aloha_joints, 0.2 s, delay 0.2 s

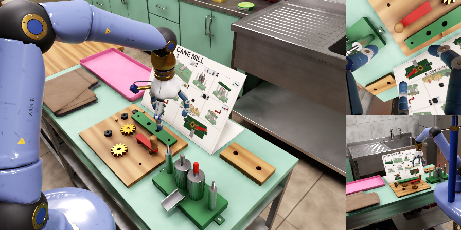R joints -39 31 -36 95 22 62 -33, 524 112 165, -1 3 -100, 88 47 1, 97, tips 0 -57 146, 48 28 147, -49 28 147. Torso joints 584. Base. Camera 116 -414 720, 49 59 -64, 74 -67 -5
[-0.686, 0.536, -0.636, 1.659, 0.390, 1.075, -0.568, 0.68, 0.000, -0.057, 0.146, 0.048, 0.028, 0.147, -0.049, 0.028, 0.147, 0.584, 0.000, 0.000, 0.000]

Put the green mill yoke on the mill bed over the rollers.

[-0.783, 0.750, -0.663, 1.447, 0.545, 1.111, -0.136, 0.68, 0.000, -0.057, 0.146, 0.049, 0.028, 0.147, -0.049, 0.028, 0.147, 0.584, 0.000, 0.000, 0.000]
